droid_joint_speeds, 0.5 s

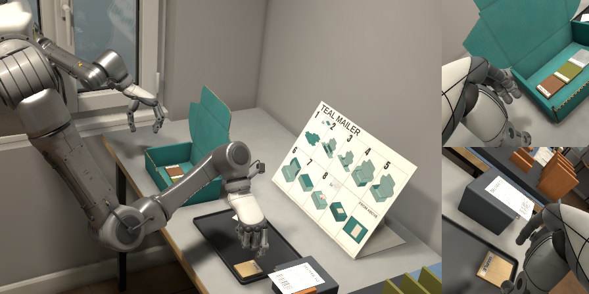R joints 20 16 -19 90 -16 -114 101, 574 -362 820, 0 -2 -100, 3 -100 2, 39, tips 13 13 128, 17 89 130, 7 47 80, -11 43 71. L joints 14 62 -49 129 23 -52 59, 492 240 863, -5 -17 -98, -97 26 0, 53, tips 13 -16 134, 25 -85 136, 6 -86 135, -11 -86 131. Torso joints 792. Base. Camera -51 -1369 1775, 40 77 -50, 91 -42 8

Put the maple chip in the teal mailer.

[-0.07, -0.03, -0.04, -0.23, -0.02, 0.30, 0.10, 0.70, 0.001, -0.001, -0.004, 0.000, 0.000, -0.004, 0.000, 0.001, 0.000, 0.001, 0.000, 0.001, 0.00, 0.00, 0.00, 0.00, 0.00, 0.00, 0.00, 0.49, 0.000, 0.000, 0.000, 0.000, 0.000, 0.000, 0.000, 0.000, 0.000, 0.000, 0.000, 0.000, 0.000, 0.000, 0.000, 0.000]
